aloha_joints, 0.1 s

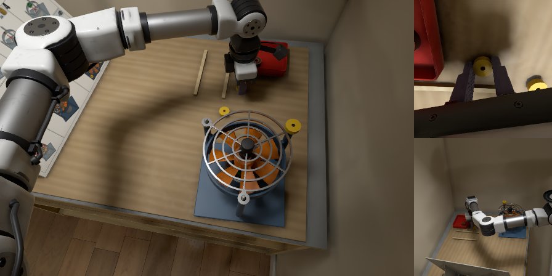R joints -11 82 96 85 97 83 8, 721 -304 25, 0 0 -100, -99 -11 0, 26. Torso joints 669. Base. Camera 274 -255 605, 44 7 -90, 2 -100 -6
[-0.189, 1.433, 1.681, 1.487, 1.700, 1.448, 0.144, 0.24, 0.669, 0.000, 0.000, 0.000]

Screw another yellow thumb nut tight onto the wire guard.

[-0.204, 1.478, 1.635, 1.524, 1.662, 1.501, -0.075, 0.00, 0.669, 0.000, 0.000, 0.000]
